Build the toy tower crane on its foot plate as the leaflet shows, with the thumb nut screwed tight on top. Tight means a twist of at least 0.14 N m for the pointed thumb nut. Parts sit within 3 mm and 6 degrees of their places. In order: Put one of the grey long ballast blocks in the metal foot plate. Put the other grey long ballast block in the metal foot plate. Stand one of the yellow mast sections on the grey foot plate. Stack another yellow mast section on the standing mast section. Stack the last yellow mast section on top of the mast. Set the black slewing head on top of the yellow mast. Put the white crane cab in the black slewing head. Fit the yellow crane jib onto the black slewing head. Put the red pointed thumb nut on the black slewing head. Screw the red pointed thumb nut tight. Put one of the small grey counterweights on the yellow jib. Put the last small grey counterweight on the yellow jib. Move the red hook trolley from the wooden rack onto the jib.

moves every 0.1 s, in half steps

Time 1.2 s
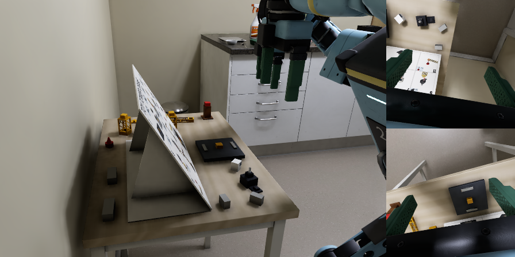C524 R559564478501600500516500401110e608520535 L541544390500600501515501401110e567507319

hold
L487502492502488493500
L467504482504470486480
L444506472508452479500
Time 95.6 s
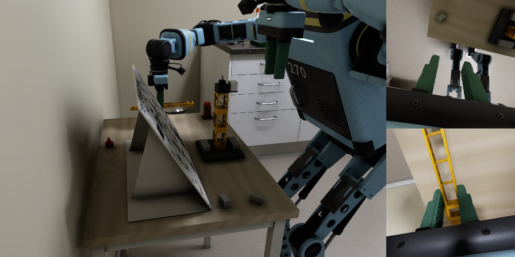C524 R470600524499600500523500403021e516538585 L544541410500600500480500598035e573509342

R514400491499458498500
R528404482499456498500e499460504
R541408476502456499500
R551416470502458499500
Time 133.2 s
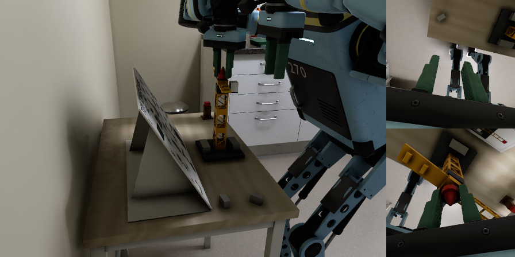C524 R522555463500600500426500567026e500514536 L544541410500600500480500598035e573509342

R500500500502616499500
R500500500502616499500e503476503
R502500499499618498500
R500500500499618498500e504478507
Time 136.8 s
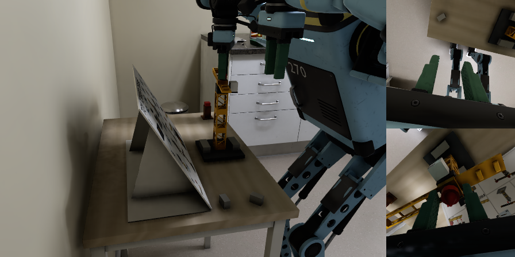C524 R523556463500600500488500401036e508489538 L544541410500600500480500598035e573509342

R500500500501384502500
R500500500501384502500
R500502500501382502500e487530500
R500502500500382500500
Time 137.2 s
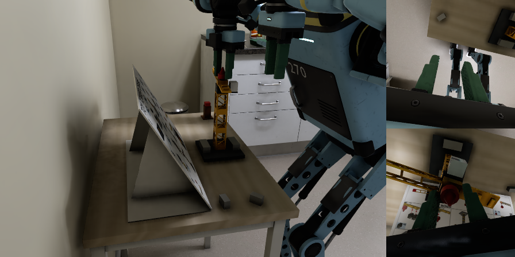C524 R522556463500600500568500426036e505495538 L544541410500600500480500598035e573509342

R500500500500382500500e491524499
R500500500501384502500
R500500500501384502500
R500500500501382502500e492524501
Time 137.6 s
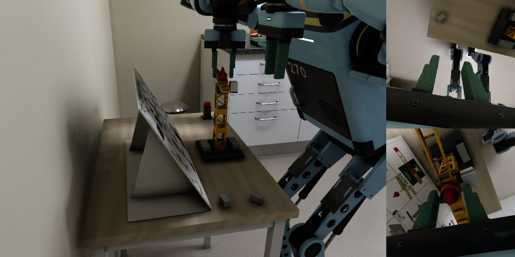C524 R523556463500600500600500505036e503501538 L544541410500600500480500598035e573509342

R500500500498384501500
R500500500501384502500
R500500500501382502500e494522496
R500500500501382502500
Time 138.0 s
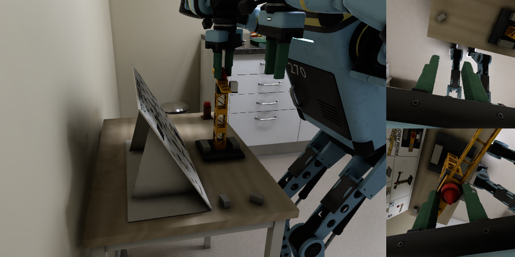C524 R522555463500600500569500573036e501506537 L544541410500600500480500598035e573509342

R500502500500384500500
R500500500498382501500e495518497
R500502500499382503500
R500500500499384503500
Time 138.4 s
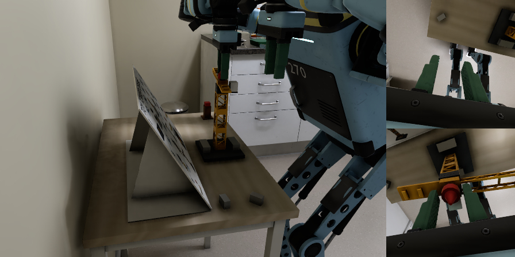C524 R522555463500600499478501597036e500511537 L544541410500600500480500598035e573509342

R500502500501384502500e497518497
R500500500501382502500
R500500500500390500464
R500500500500430500500
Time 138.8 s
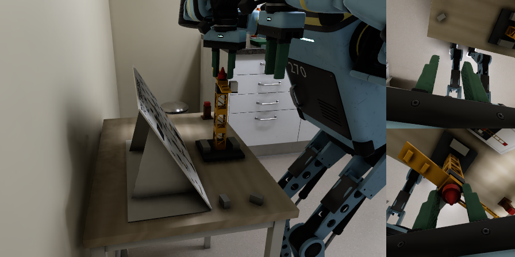C524 R523556463500600500417500555036e500515536 L544541410500600500480500598035e573509342

hold
hold
hold
hold
R500500500500548500500
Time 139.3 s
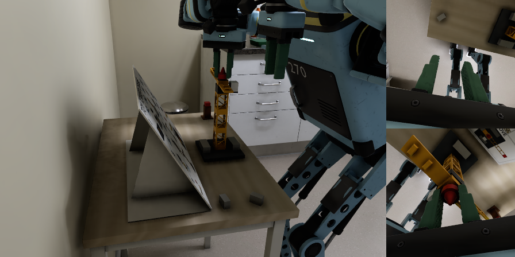C524 R523556463500600500407500538024e500516535 L544541410500600500480500598035e573509342

R500500500500598500500e502482506
R500500500500618500500
R500500500499618498500e504476505
R500500500499618498500
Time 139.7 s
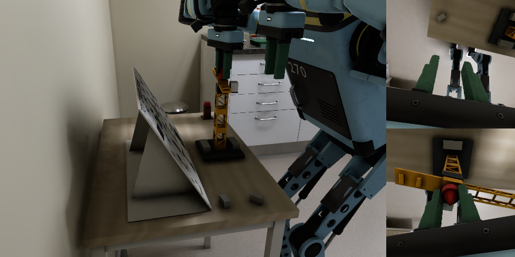C524 R522556463500600499461500592024e500512536 L544541410500600500480500598035e573509342

R500500500501614497500
R500500500502586499500e503482503
R500500500500556500500
R500500500500542500500
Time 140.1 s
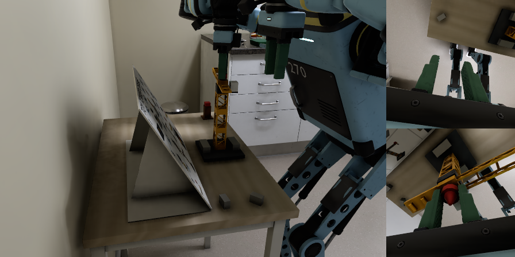C524 R522556463499600500526500597024e501508537 L544541410500600500480500598035e573509342

R500500500499540498500
R502500499499540498500
R502500499500544500500
R502500499500572500500e504482501
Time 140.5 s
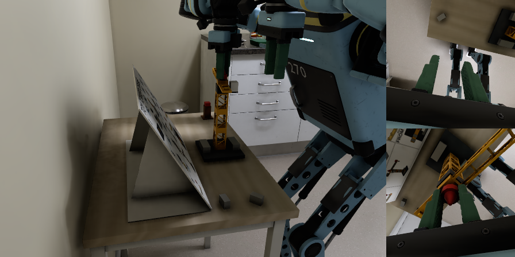C524 R522556463499600500554500584024e501507537 L544541410500600500480500598035e573509342

R500500500499602498500
R500500500499616498500e508472504
R500500500499612498500
R500500500499586498500
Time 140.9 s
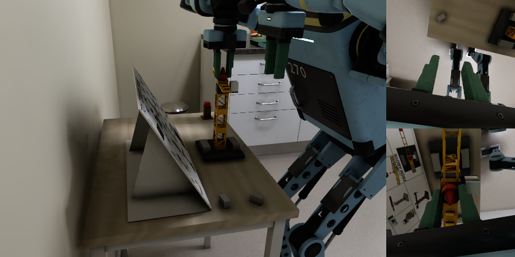C524 R522556463499600500598501520024e503502537 L544541410500600500480500598035e573509342

R500500500499556498500
R500500500500542500500
R500500500500540500500
R502500499499540498500e504490499
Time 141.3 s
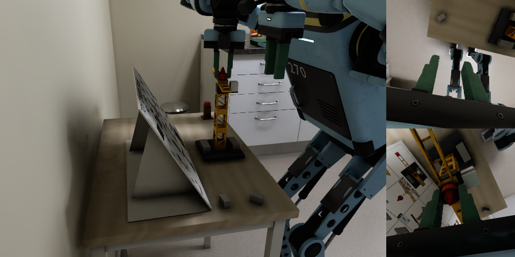C524 R522556463499600501599501483024e503500538 L544541410500600500480500598035e573509342

R502500499499538498500
R500500500500540500500
R500502500500542500500
R499500498500544500500e504486501
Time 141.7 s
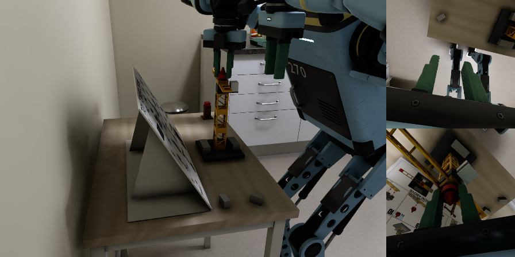C524 R522556463500600501589501454024e504498538 L544541410500600500480500598035e573509342

R499500498499544498500
R500500500499542498500
R500500500500544500500
R502500499500544500500
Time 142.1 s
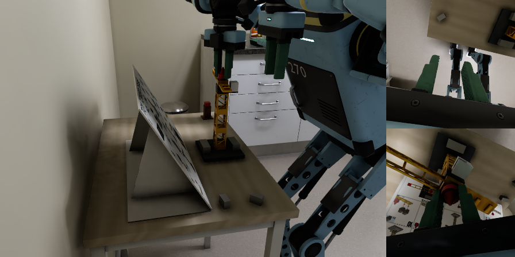C524 R522556463500600501569501428024e505496538 L544541410500600500480500598035e573509342

R502500499500544500500e505486503
R500500500499542498500
R500500500499544498500
R500500500498544501500
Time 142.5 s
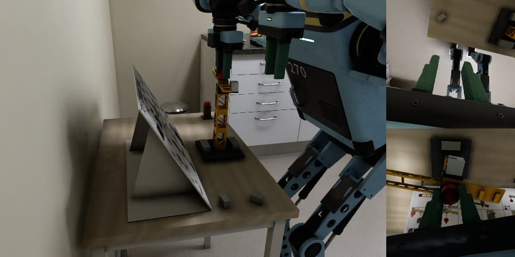C524 R523556463501600501546501411024e506493538 L544541410500600500480500598035e573509342

R500500500498542501500e507484502
R500500500500542500500
R500500500500544500500
R500500500500544500500
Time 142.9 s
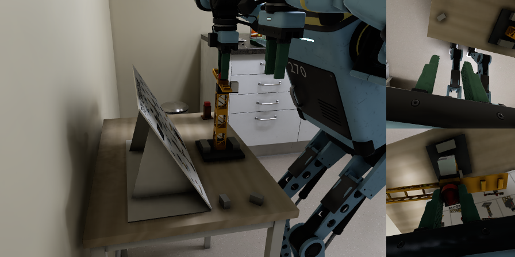C524 R523556463500600501511501401024e507490538 L544541410500600500480500598035e573509342

R500500500499544498500
R499500498499544498500
R499500498500544500500e508484499
R500500500500542500500
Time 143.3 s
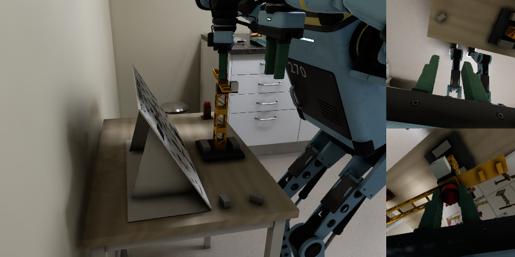C524 R522556463501600501478501403024e508488538 L544541410500600500480500598035e573509342

R502500499500540500500
R500500500498532501500
R500500500500486500500
hold
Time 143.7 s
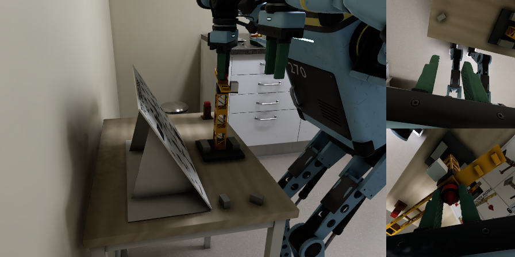C524 R523556463500600501465501406024e509487538 L544541410500600500480500598035e573509342

hold
hold
hold
R500500500500512500500
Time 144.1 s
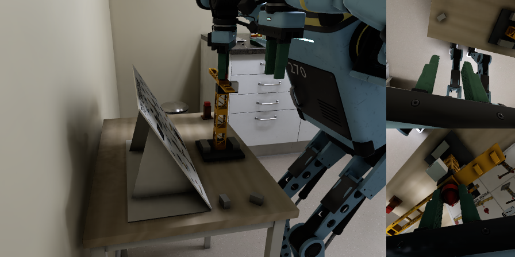C524 R523556463500600501468501405024e508488537 L544541410500600500480500598035e573509342

R500500500500524500500
R500500500500528500500
R500500500500528500500
R500500500500528500500e506488500
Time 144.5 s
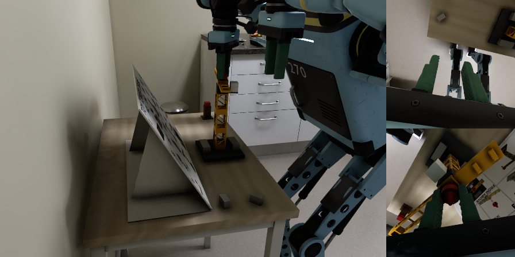C524 R522556463500600501450501414024e509486537 L544541410500600500480500598035e573509342

R500500500499526498500
R500500500500518500500
hold
hold
